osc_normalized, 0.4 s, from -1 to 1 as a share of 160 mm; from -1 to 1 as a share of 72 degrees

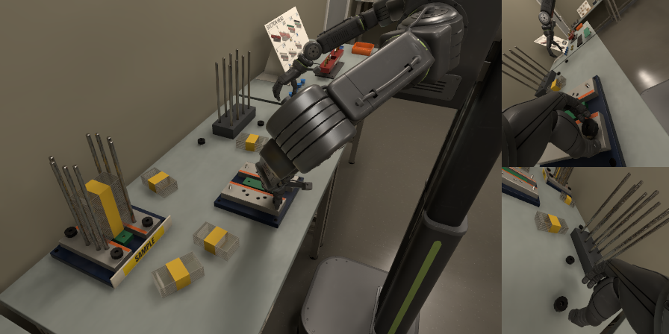R 497 -310 87, 0 0 -100, 78 63 0, 45, tips 13 11 105, 17 69 105, 3 69 105, -11 69 102, -23 71 91. L 321 231 55, 0 0 -100, -33 94 0, 38, tips 13 -14 105, 20 -64 106, 6 -65 105, -8 -34 55, -18 -33 50. Base. Camera 103 882 691, 33 -72 -61, -91 -42 1

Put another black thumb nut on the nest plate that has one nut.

[0.000, 0.000, 0.000, 0.000, 0.000, 0.000, -0.13, 0.000, 0.000, 0.000, 0.000, 0.000, 0.000, 0.000, 0.000, 0.000, 0.000, 0.000, 0.000, 0.000, 0.000, 0.000, 0.003, -0.012, 0.000, -0.004, 0.001, 0.113, 0.05, 0.000, 0.000, 0.000, 0.000, 0.000, 0.000, 0.000, 0.000, 0.000, 0.000, 0.000, 0.000, 0.000, 0.000, 0.000, 0.000, 0.000, 0.000]
